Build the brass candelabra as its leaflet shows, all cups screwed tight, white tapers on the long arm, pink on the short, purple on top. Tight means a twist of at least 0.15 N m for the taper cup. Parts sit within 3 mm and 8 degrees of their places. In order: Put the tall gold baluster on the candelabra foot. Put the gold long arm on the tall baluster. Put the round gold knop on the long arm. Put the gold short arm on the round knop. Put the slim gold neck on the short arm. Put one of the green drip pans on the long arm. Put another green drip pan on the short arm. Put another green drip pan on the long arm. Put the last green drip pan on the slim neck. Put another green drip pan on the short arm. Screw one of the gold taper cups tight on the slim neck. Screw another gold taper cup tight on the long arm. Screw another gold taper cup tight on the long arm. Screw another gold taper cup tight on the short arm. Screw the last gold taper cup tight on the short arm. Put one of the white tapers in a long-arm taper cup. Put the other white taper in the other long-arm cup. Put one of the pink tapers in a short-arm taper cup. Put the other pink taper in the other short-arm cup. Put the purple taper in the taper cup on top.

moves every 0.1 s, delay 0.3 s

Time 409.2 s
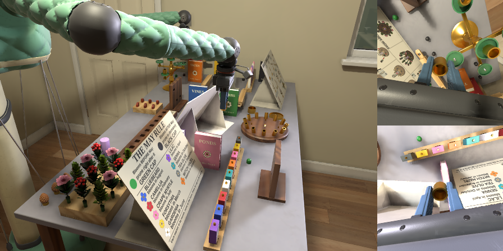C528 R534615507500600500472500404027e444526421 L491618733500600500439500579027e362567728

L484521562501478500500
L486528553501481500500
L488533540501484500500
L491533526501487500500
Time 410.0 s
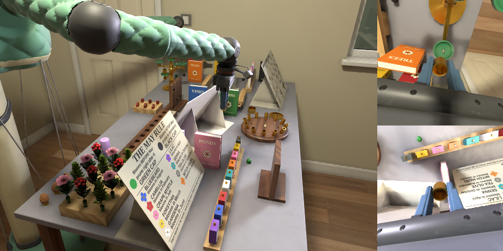C528 R535615507500600500472500404027e444526421 L481636776499600500406500533027e363568728

hold
hold
L497501496
L496504493
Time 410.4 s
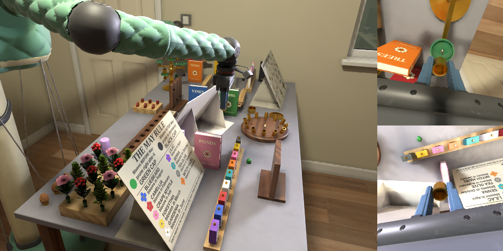C528 R534615507500600500472500404027e444526421 L480641777500600500404500530027e363569727

L496506493
L497505495
L499504497
L499503499
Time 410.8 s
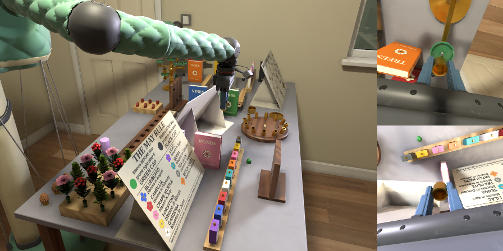C528 R534615507500600500472500404027e444526421 L480642775500600501405500530027e362571727

hold
hold
hold
L496498501
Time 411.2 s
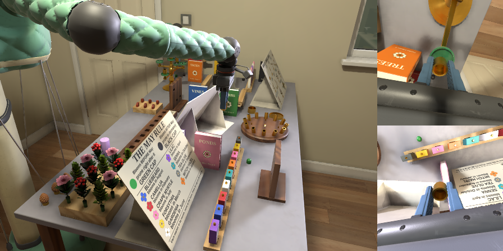C528 R534615507500600500472500404027e444526421 L480644774500600500405500530027e362572726

L495498501
hold
hold
hold
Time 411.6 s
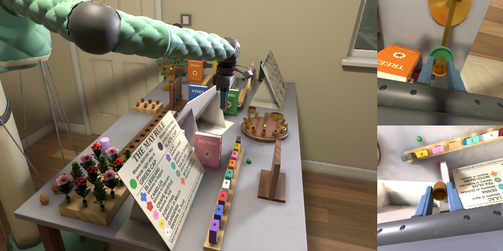C528 R534615507500600500472500404027e444526421 L479644774500600500405500530027e362572726

L498499500
L498500500
L497504500
L497506500
L498505500
